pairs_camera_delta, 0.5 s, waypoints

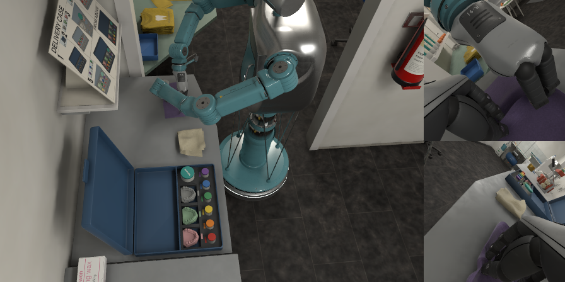R -139 -212 1837, -9 55 83, 13 83 -54, 0, tips 15 38 125, 21 55 125, 3 49 127. L -215 -206 1830, 1 53 85, 13 84 -53, 1, tips 15 -34 124, 21 -50 125, 4 -50 124. Base. Camera 1454, 4 -54 -84

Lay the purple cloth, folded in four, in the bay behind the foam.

R: position x=+1 y=-8 z=-10 rotation rx=+0.6 ry=+0.3 rz=-0.1 grip=+1 thumb thumb_x=+2 thumb_y=+12 thumb_z=-4 index index_x=+0 index_y=-5 index_z=-2 middle middle_x=+1 middle_y=-6 middle_z=-3 | L: position x=+1 y=-7 z=-12 rotation rx=-0.2 ry=+0.4 rz=-0.3 grip=-1 thumb thumb_x=+1 thumb_y=-11 thumb_z=-3 index index_x=-1 index_y=+6 index_z=-2 middle middle_x=+0 middle_y=+2 middle_z=-1 | base forward=+0 left=+0 turn_left=+0.0
